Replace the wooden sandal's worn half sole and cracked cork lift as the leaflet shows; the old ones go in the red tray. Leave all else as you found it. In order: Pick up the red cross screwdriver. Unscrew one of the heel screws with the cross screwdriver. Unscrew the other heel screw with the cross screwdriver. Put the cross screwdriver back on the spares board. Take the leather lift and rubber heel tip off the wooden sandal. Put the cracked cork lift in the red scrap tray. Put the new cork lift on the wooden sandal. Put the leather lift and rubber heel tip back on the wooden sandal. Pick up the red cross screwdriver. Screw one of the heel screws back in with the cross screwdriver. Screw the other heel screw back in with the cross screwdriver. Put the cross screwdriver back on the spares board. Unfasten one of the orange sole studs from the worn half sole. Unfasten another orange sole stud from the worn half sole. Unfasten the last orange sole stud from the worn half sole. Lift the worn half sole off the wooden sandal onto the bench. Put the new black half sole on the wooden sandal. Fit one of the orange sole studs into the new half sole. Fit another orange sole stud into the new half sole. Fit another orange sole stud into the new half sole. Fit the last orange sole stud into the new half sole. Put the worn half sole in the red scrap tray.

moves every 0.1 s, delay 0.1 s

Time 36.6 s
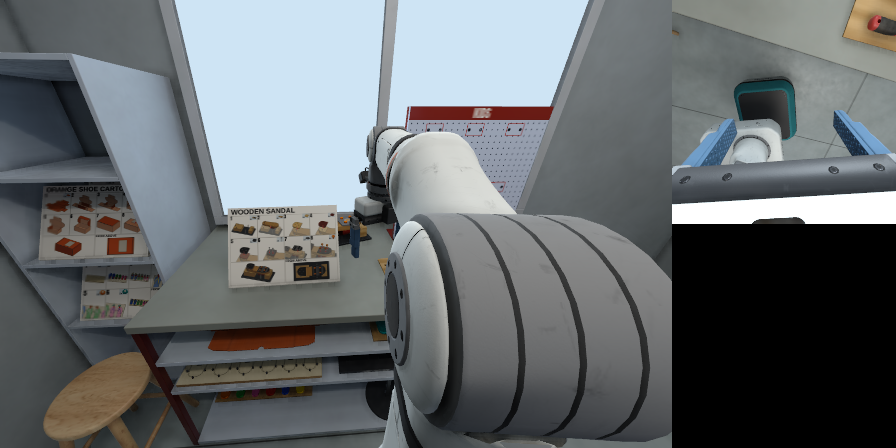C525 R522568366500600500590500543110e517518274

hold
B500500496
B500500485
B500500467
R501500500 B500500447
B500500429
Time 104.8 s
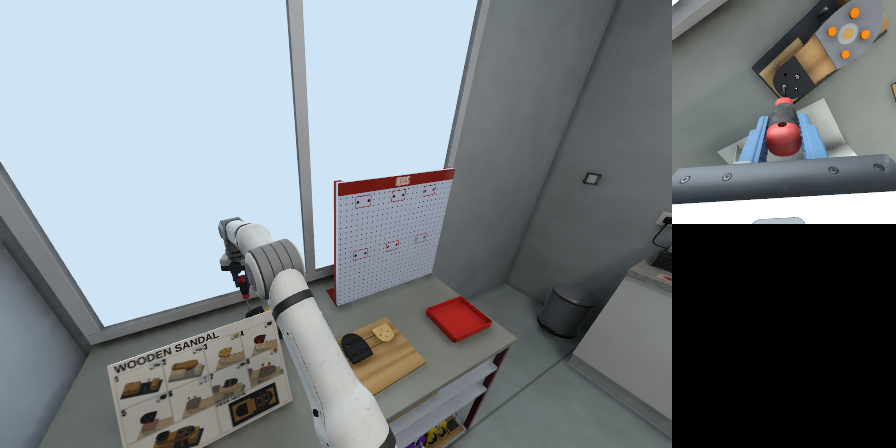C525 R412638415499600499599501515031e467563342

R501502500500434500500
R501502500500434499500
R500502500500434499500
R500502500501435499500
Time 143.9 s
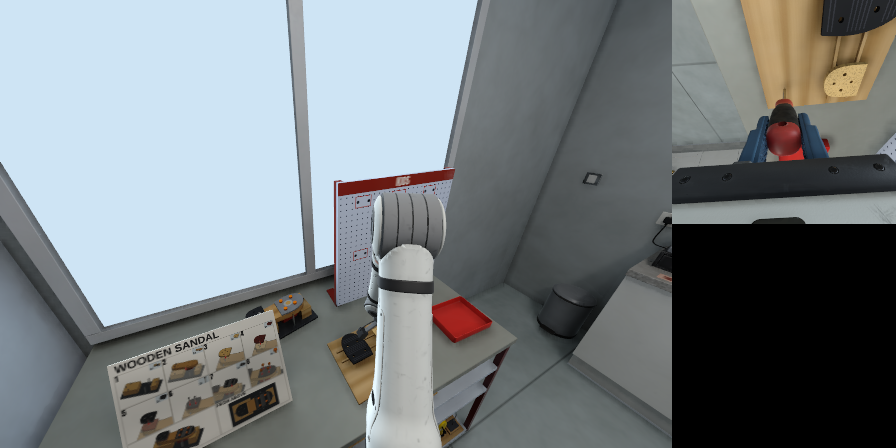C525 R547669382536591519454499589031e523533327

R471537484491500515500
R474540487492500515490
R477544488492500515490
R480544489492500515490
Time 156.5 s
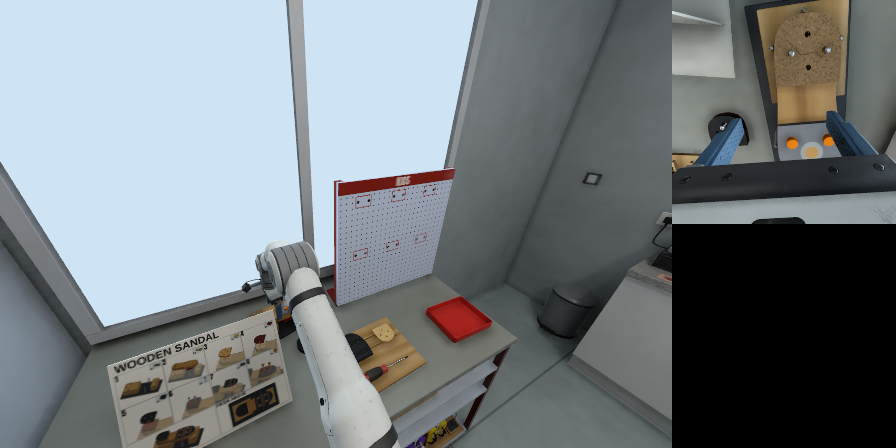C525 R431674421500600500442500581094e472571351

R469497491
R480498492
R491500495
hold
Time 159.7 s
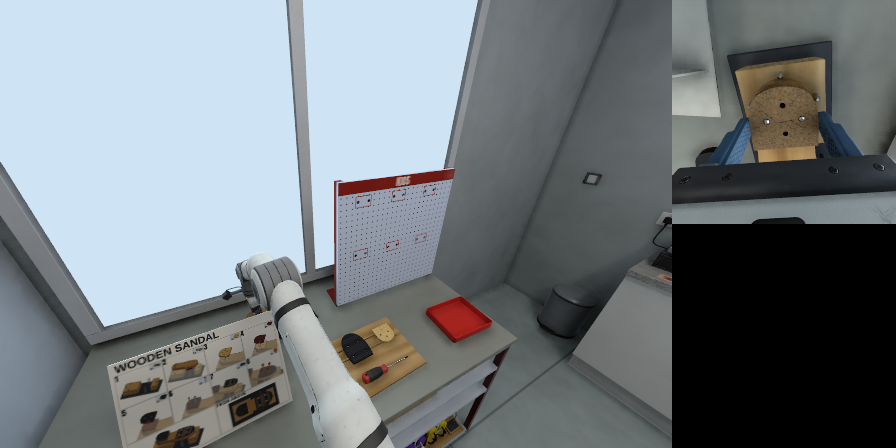C525 R417680418500600500442500581075e464579350

R532479502499512501500
R550488504498517501500
R562498504498520501500
R568505505498522501500
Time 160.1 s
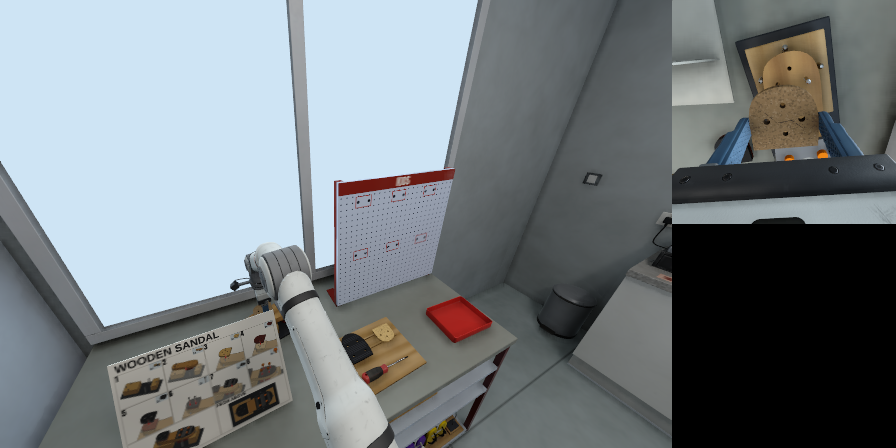C525 R428673419499600499454500589075e471570350

R569505505498524502500
R568505505498525502500
R567505505498527502500
R567505505498529502500
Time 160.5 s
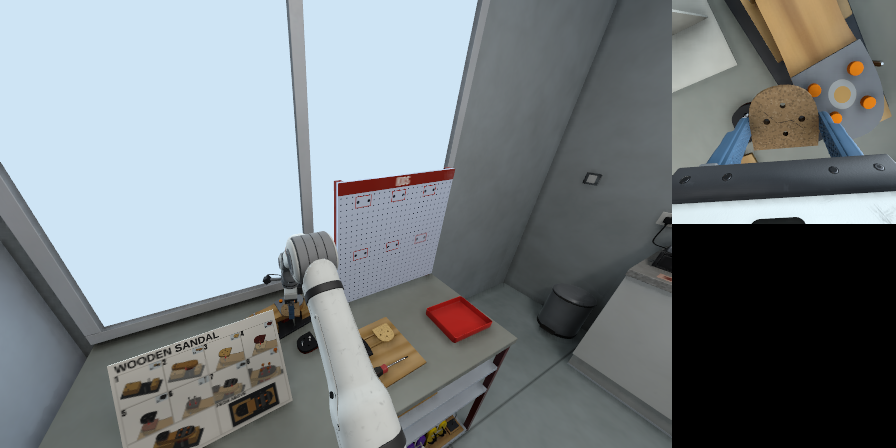C525 R455675421495600497485502599075e486562352

R568504505498530503500
R568505506499531503500
R568505506500532503500
R567505506500533503500
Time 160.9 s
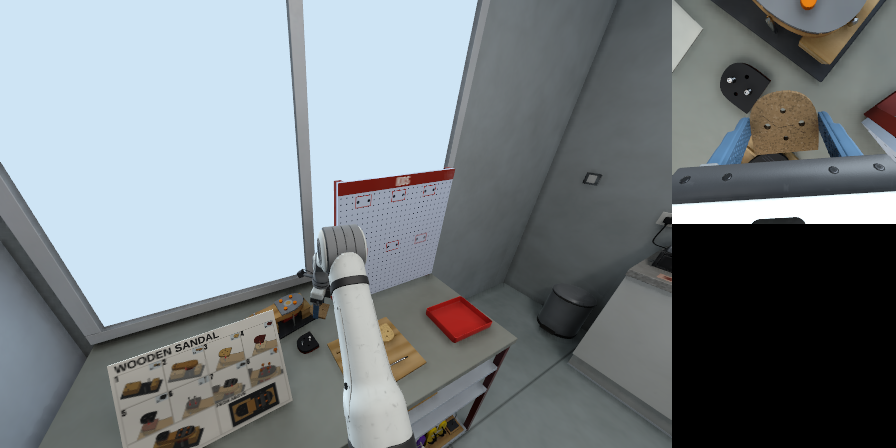C525 R482677424490599498527505596075e502559354

R568505506500534504500
R568505507501534504500
R568505507501534504500
R568505507502535503500
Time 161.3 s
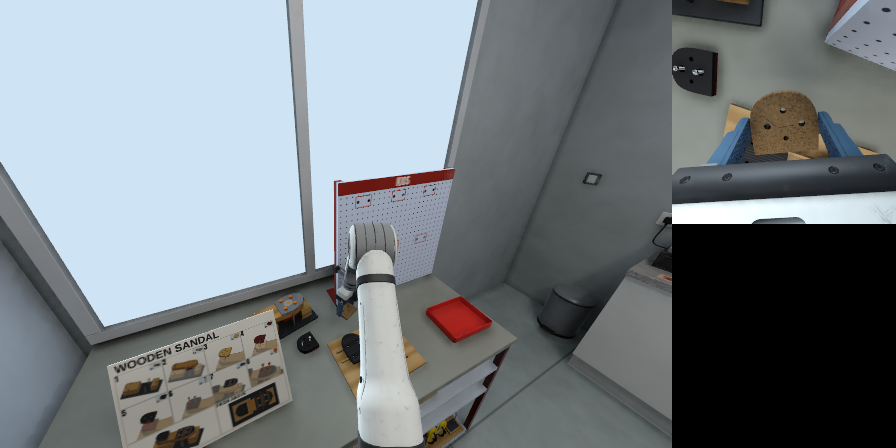C525 R510679426485599504567507574074e518558355

R569505507502535503500
R569505507502535503500
R569505507503535502500
R569505507503535502500
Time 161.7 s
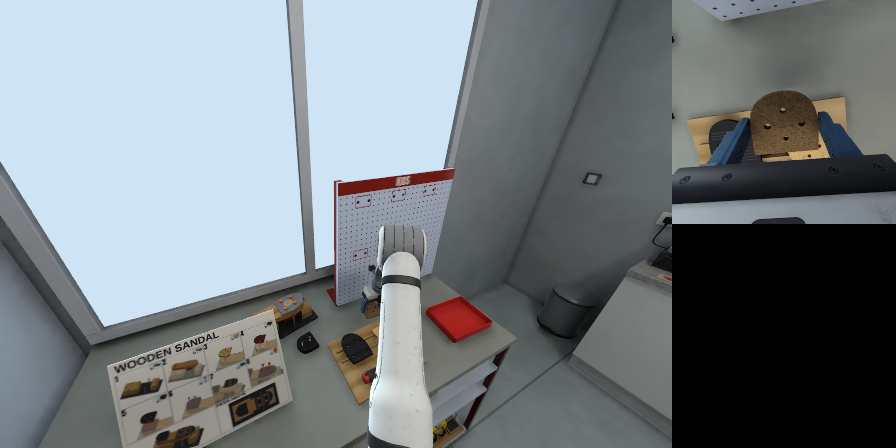C525 R537681429484598514594510533074e533560355

R570505507504534502500
R570505507504533501500
R570504507504533500500
R570504507503532500500
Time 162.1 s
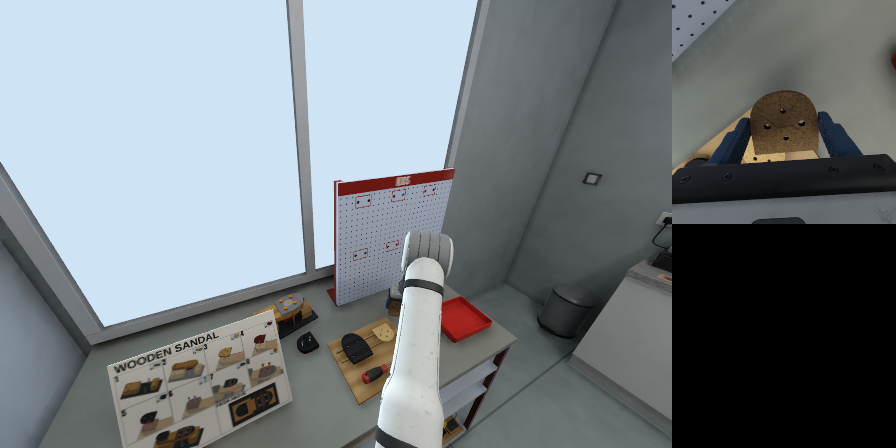C525 R565683432491596525598513487074e546564354

R571505507503531500500
R571505506504530500500
R570505506504528499500
R570504506503526499500
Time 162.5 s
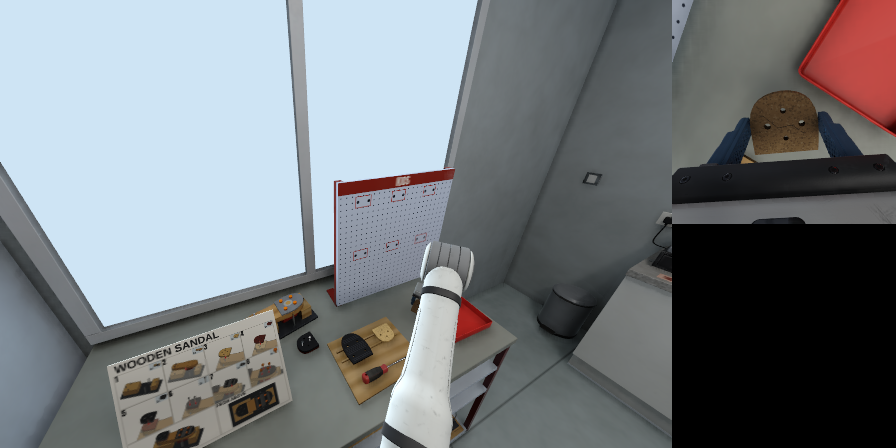C525 R594685435502595530583515446074e558571353

R571505506503525498500
R571505505503524498500
R569505505503521498500
R562504505502517498500
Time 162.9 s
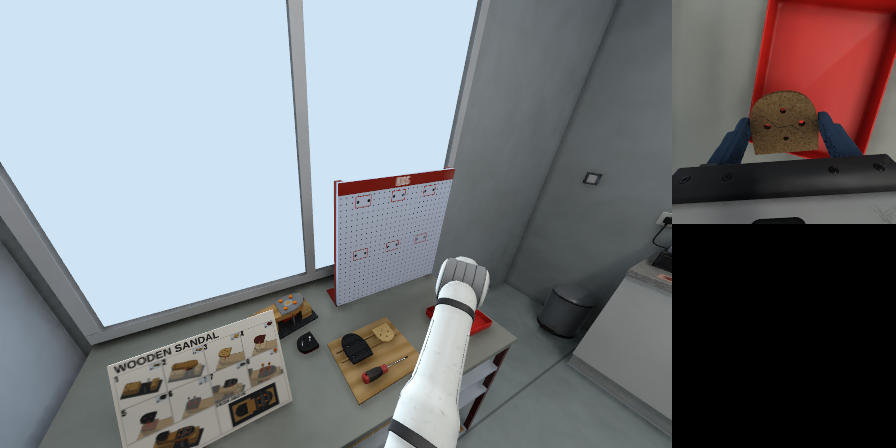C525 R622687438515594531559517421074e569583354

R553504504501514498500
R538502503501510499500
R525501502501506499500
R512500501
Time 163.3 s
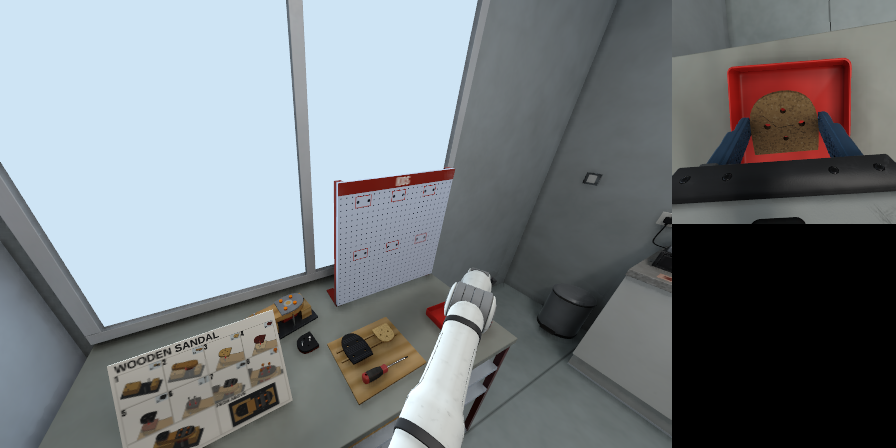C525 R644689439522593529542518411074e577601354

hold
hold
hold
hold
R499507502501500499500
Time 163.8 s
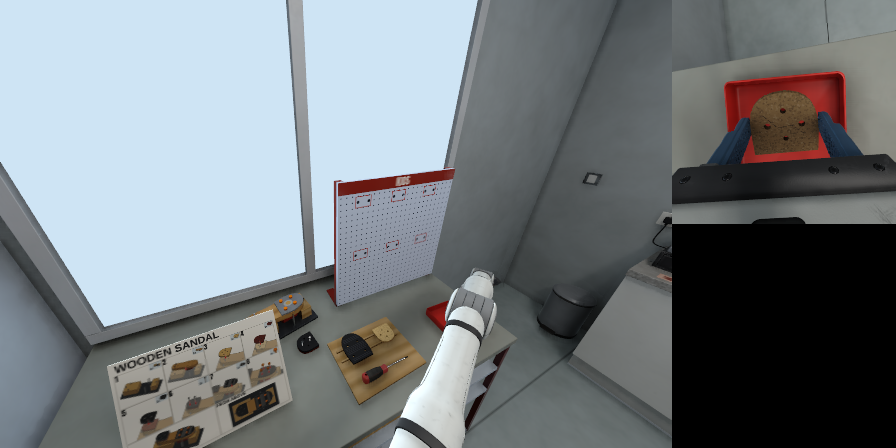C525 R647689439524593529540518410074e579604353

R498515504503500498500
R498523503
R500523501
R500519500
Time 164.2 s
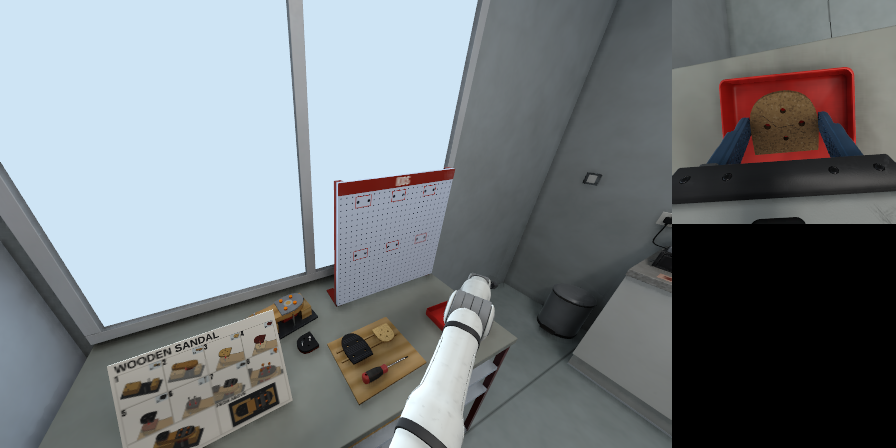C525 R647696440525592531541520411074e578606354

R500513500
R500506500
hold
hold
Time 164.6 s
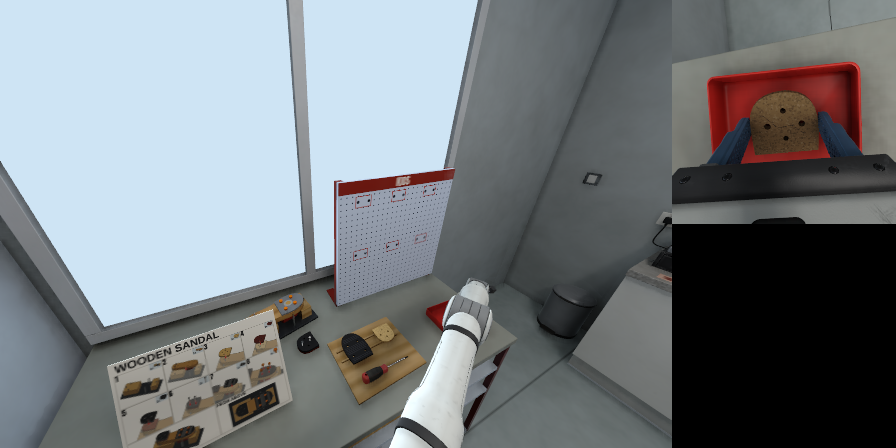C525 R647700441525591532541520411074e579611354

R500501500
R500500500500500500518
hold
hold
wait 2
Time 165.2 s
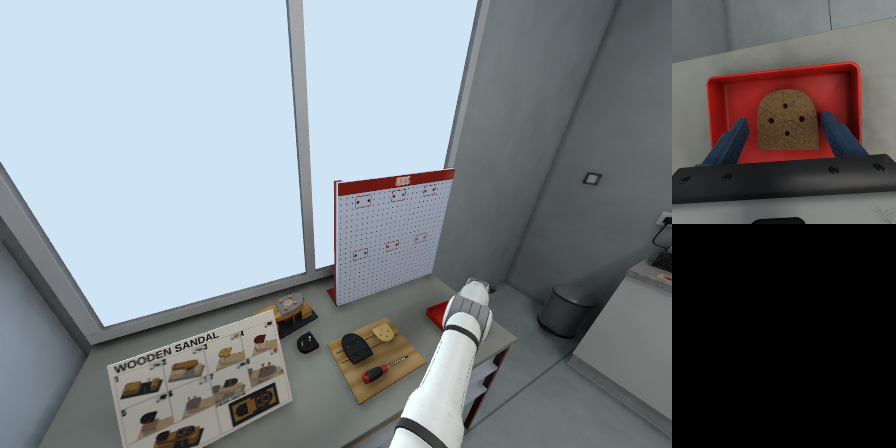C525 R647700441525591532541520411086e579611354

hold
R500499500
R500495499
R500490499
R500483500
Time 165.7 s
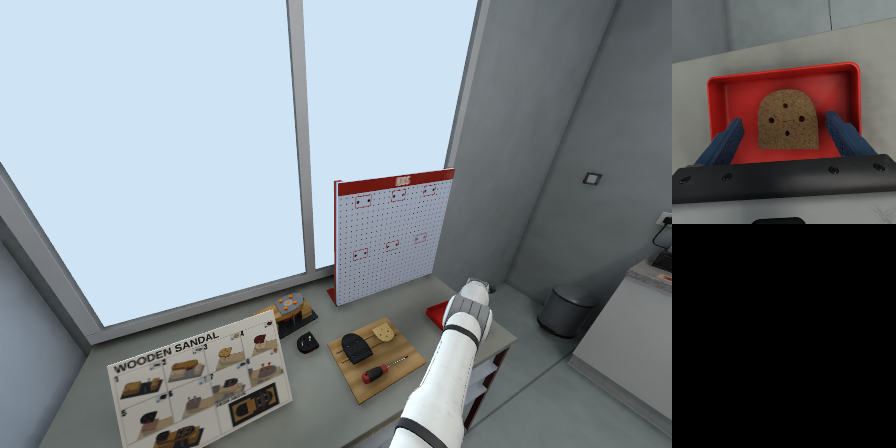C525 R647700440525591532541520411092e579610354

R498478500
R486476496499506501500
R471478492497513502500
R453486488496519504500
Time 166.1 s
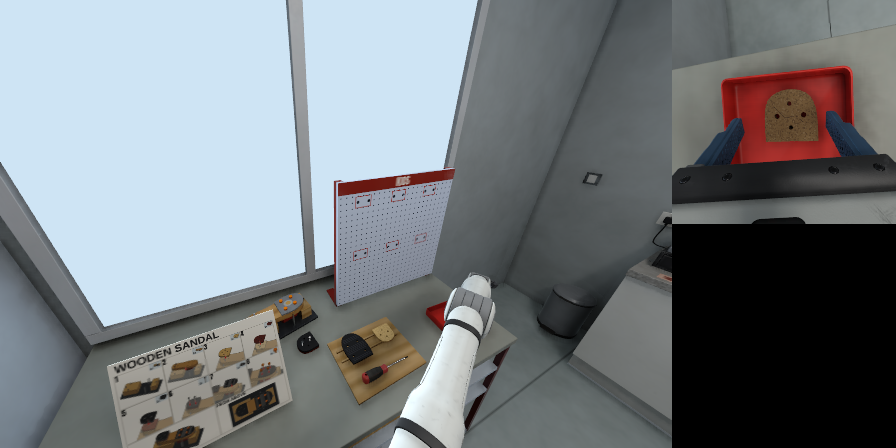C525 R645692440526592531538520410092e577602354

R442496485495523506500
R436502483495527507500
R434503482495530507500
R433504482496532508500
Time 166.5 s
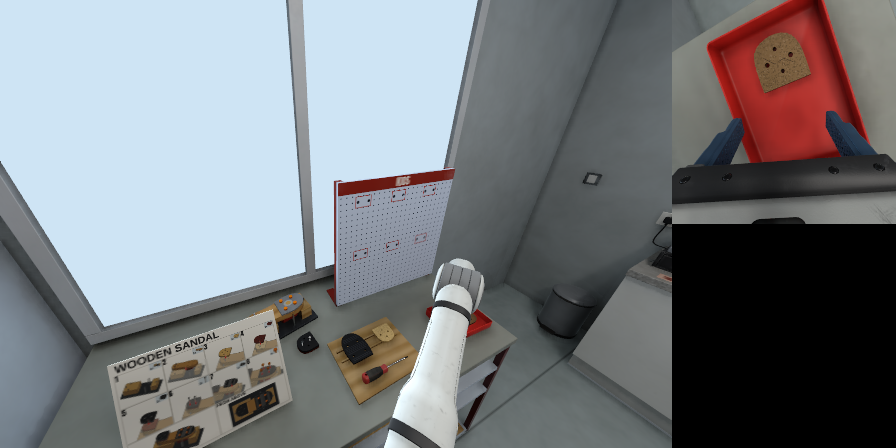C525 R624689434527595517508516402092e566585356

R433503483497533510500
R433503484498533510500
R433503484499533510500
R432503484500532510500
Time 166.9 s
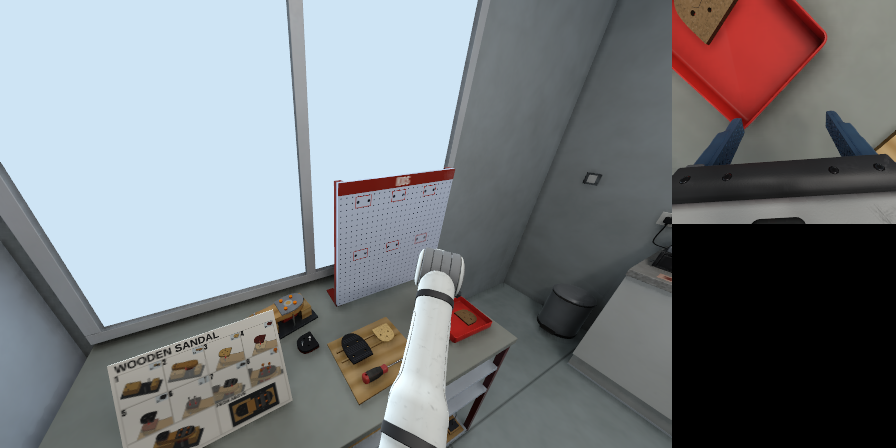C525 R597690427520598503463510408092e554576358

R433502485501531510500
R433502486502529509500
R434503486502526508500
R441502488502521506500
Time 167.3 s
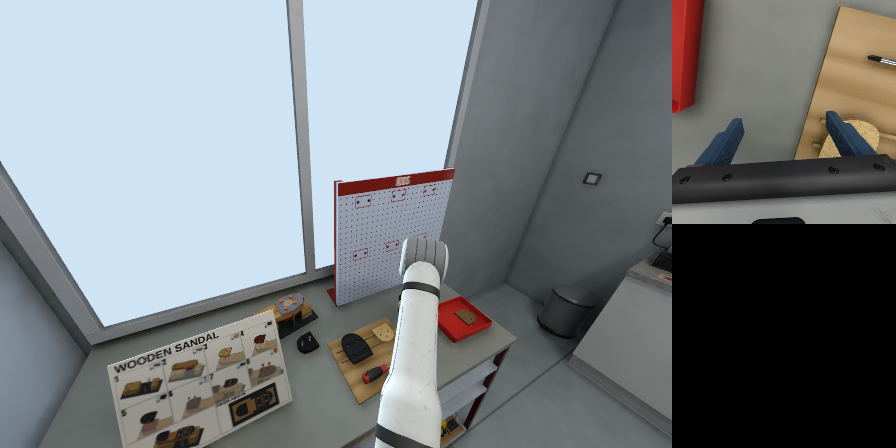C525 R570691421508600498427504432092e544568358

R451501490502515505500
R465501493501510503500
R477501495501506502500
R488501498
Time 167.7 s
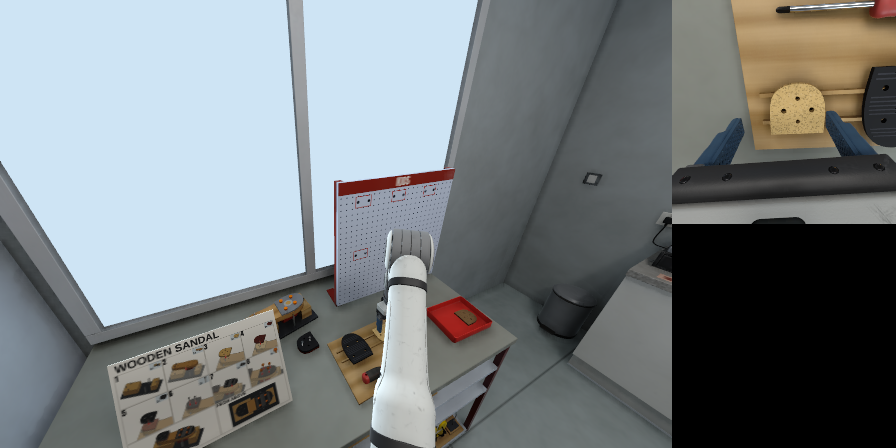C525 R550691416501600500413501451092e535563357

hold
hold
hold
hold
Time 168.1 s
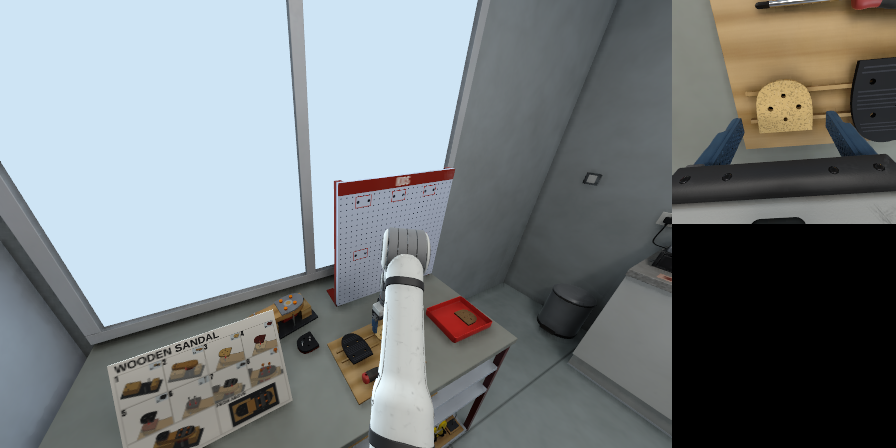C525 R547692416500600500412500453092e534562357

R500506500
R500512501
R499518502
R499520502
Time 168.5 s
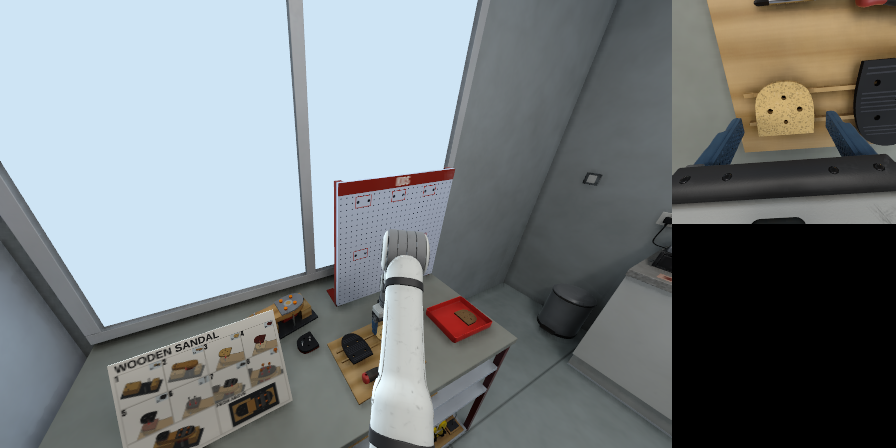C525 R547695416500600500412500453092e534564358

R499518500
R500514500
R500507500
hold
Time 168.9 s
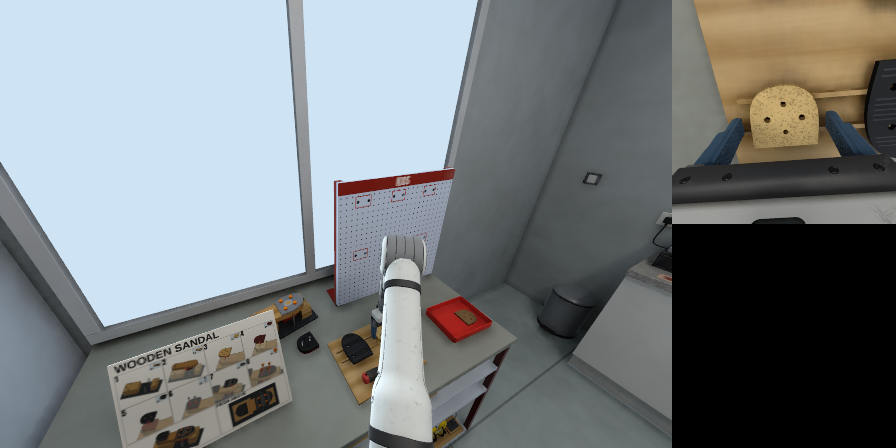C525 R547702416500600500412500453092e535569361

hold
R500499500500500500460
R500500500500500500460
R500500500500500500460
R500500500500500500460
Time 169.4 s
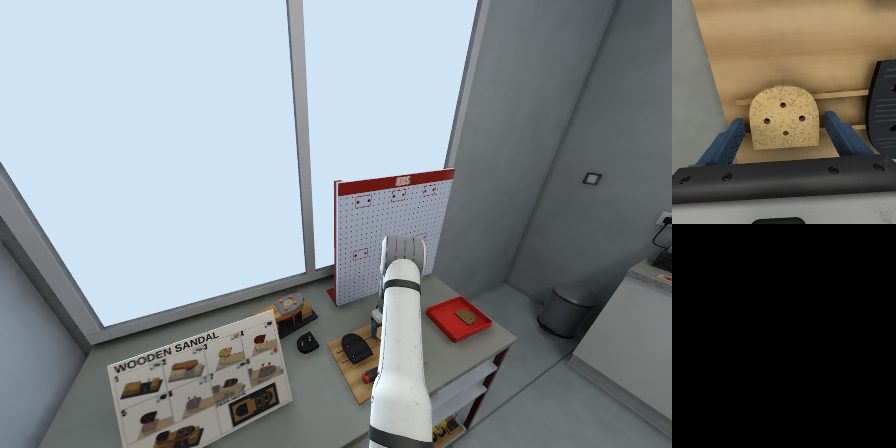C525 R547702416500600500412500453085e535569361

R500499500500500500460
R500499500500500500490
R500500500500500500490
R500500500500500500490
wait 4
R500493500
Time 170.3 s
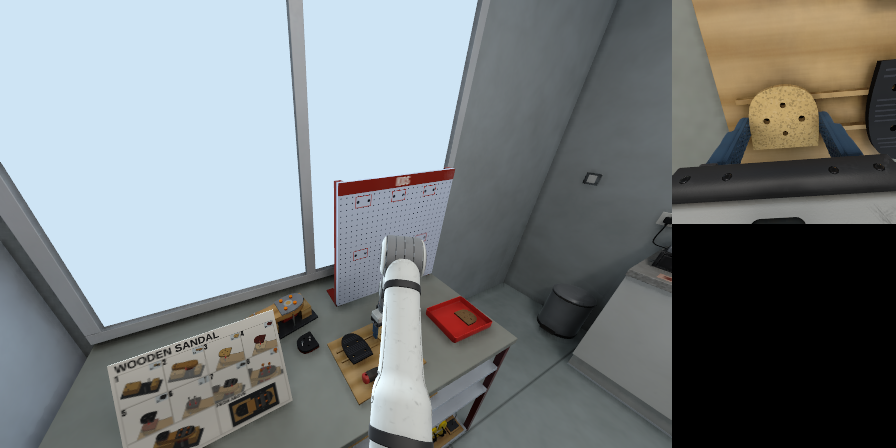C525 R547702417500600500412500453075e535569361

R498485500500498500500
R490477500500488500500
R478474500500476500500
R462478500500464500500
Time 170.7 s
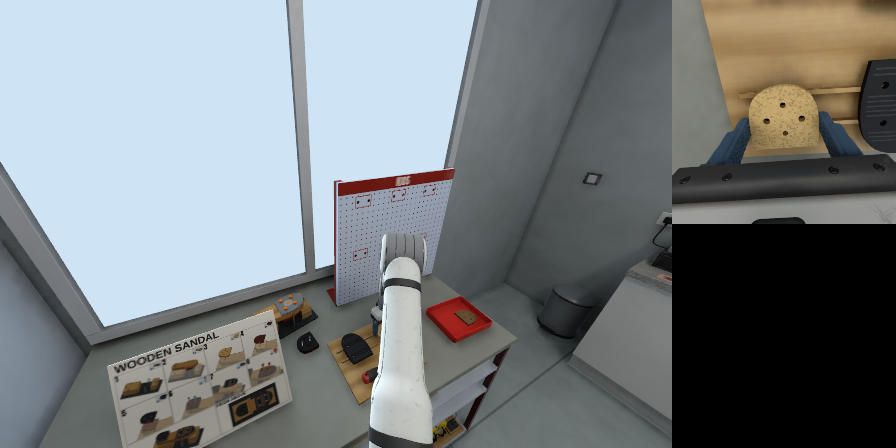C525 R545697417500600500415500448075e533566359

R451484500499456500500
R447489500499453500500
R450490501500452500500
R454490501500452501500
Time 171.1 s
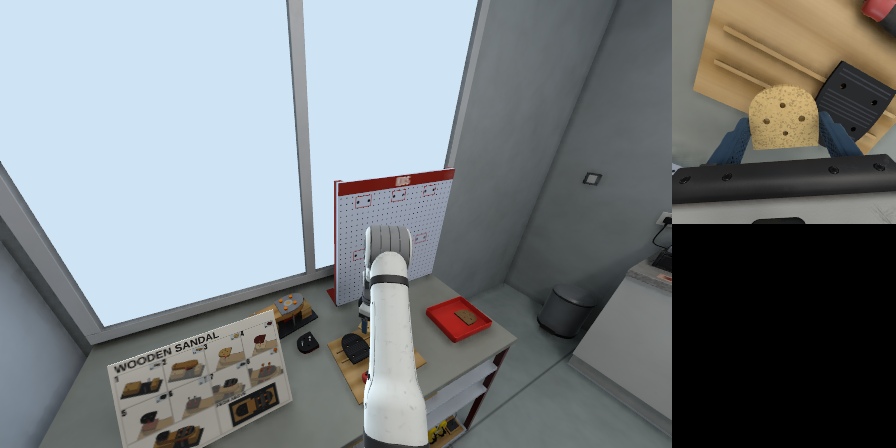C525 R528690417501600500456500410075e523560356

R456490501500452501500
R457492501500452500500
R459492501500452500500
R460492501500452500500
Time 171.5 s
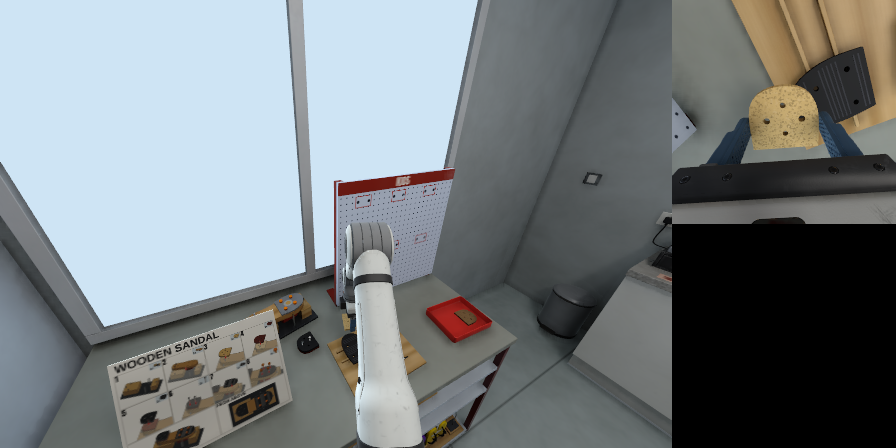C525 R509686417500600500522500402075e513558355

R461492501500452500500
R462492500500452500500
R463492500500452500500
R463492501500453500500
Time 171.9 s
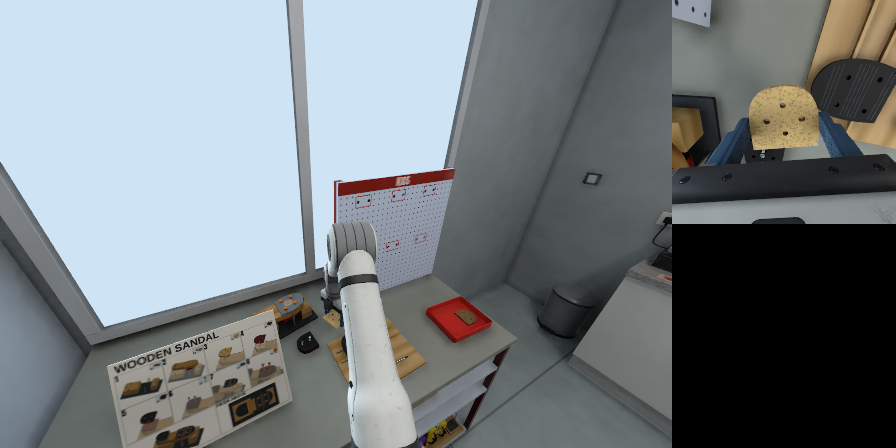C525 R494683417500600500578500438075e504557353

R462492501500452500500
R462493500499452500500
R463492500500452500500
R463492501500452500500
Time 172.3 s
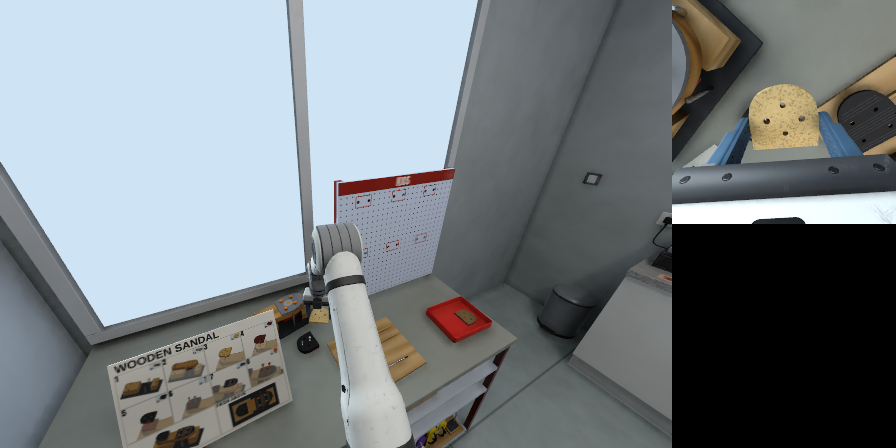C525 R478680417500600500600500500075e496557352

R462492501500452501500
R460494500500452500500
R460495500500452500500
R458495501500452500500
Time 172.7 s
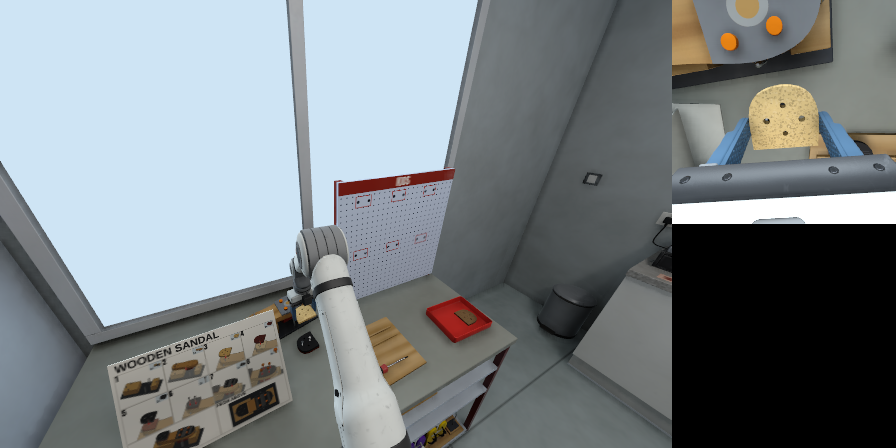C525 R463677417500600500578500562075e488559350

R457495501500453500500
R455497501500452500500
R453498500500452500500
R450499501500453501500
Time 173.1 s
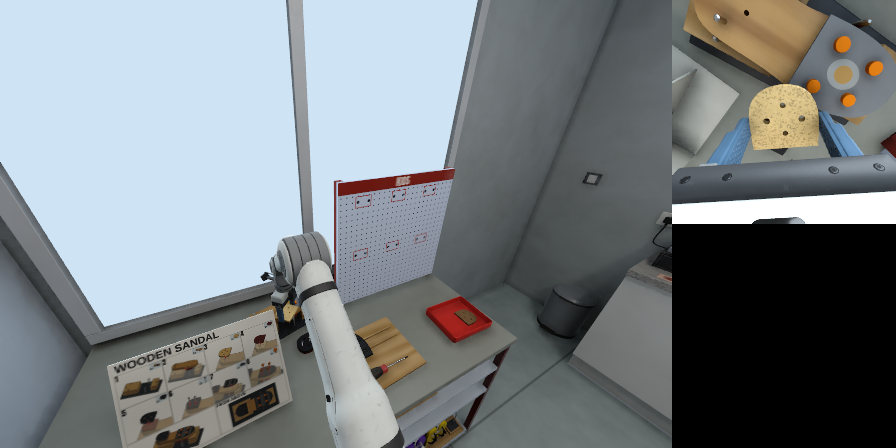C525 R446675418500600500523500597075e479563350

R449500501500456501500
R452501501500462500500
R458502500500469500500
R470503500500478501500
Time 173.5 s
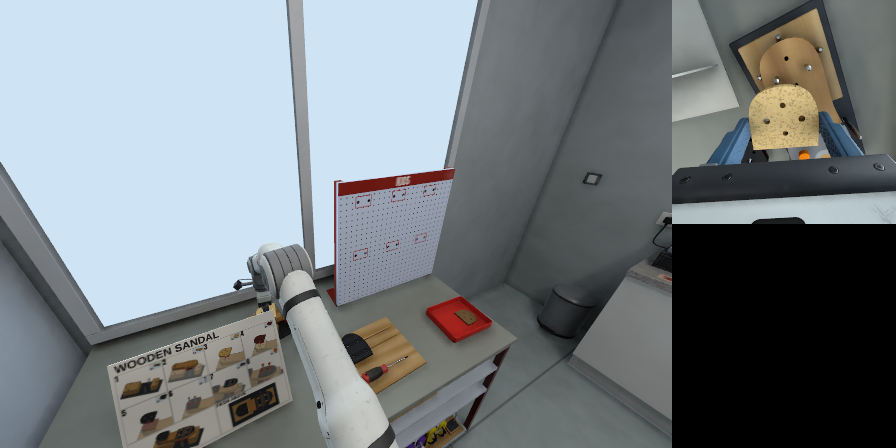C525 R426675418501600499463501593075e469571349

R481504500500485501500
R492503501
R497501500501498500500
hold
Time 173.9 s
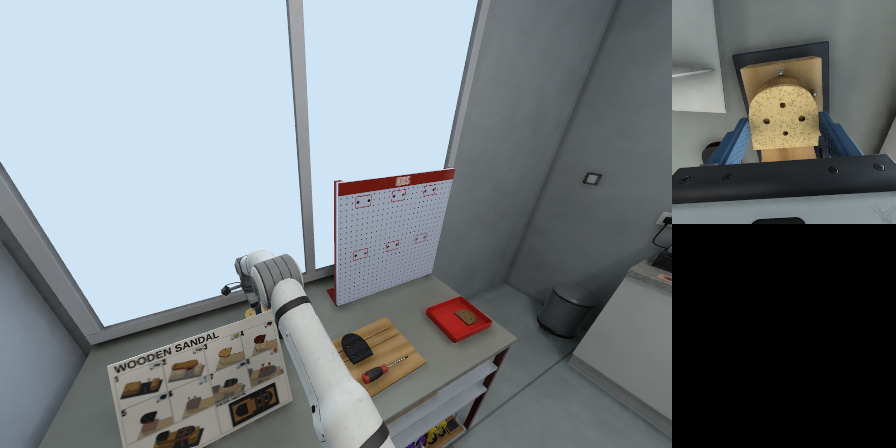C525 R416676418500600499442501581075e464577350

hold
hold
R501501500
R501502500
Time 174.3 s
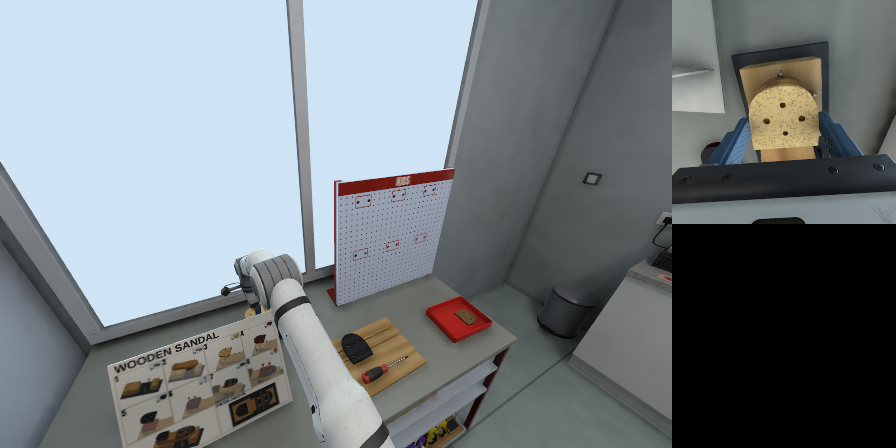C525 R416677418500600500442500582075e464577349

R501504500
R500505500
R500506500
R500505500
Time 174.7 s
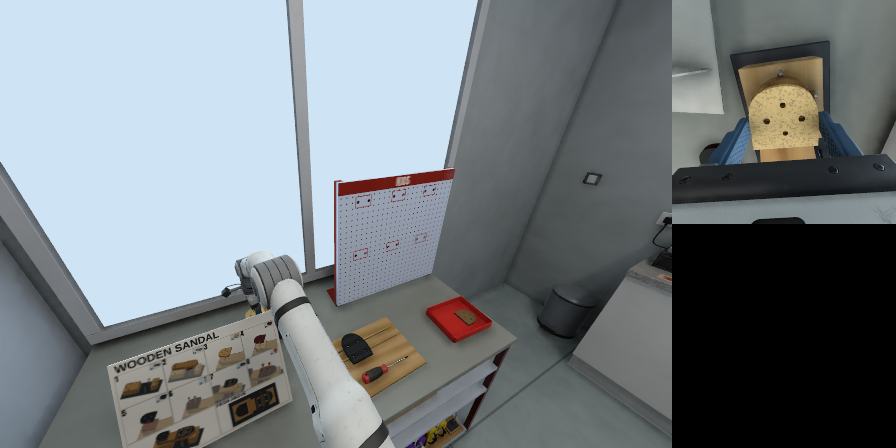C525 R417678418500600500442500582075e464578350

R500505500
R500505500
R500506500
R500506500
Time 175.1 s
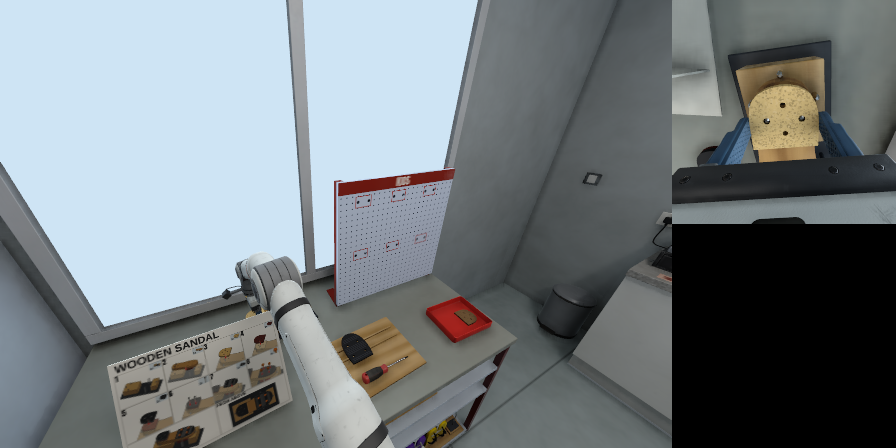C525 R417681418500600500442500582075e464579350

R500506500
R500506500
R500506499
R500506499
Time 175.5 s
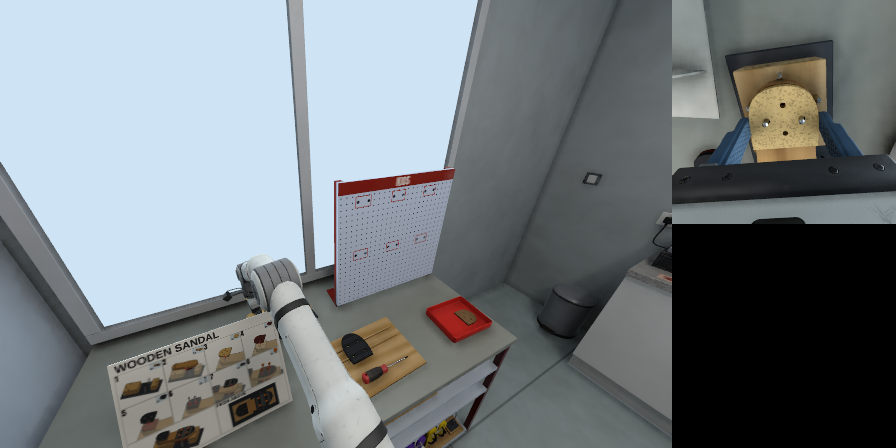C525 R417683418500600500442500582075e464581351

R500504500
R500504500
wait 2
R500502500
R500500500500499500518
hold
